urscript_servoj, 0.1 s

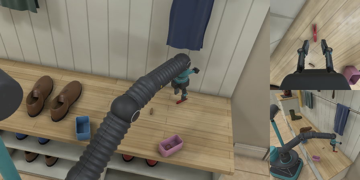R joints -18 44 55 -3 72 18, 772 212 62, 18 0 -98, 1 -100 0, 39. Torso joints 71. Camera -8 -450 1072, 42 57 -71, 83 -56 5
servoj([-0.3056, 0.7669, 0.9529, -0.0566, 1.2516, 0.3069])
rq_move(151)
set_torso([0.071])

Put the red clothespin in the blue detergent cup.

servoj([-0.3066, 0.7710, 0.9538, -0.0569, 1.2472, 0.3079])
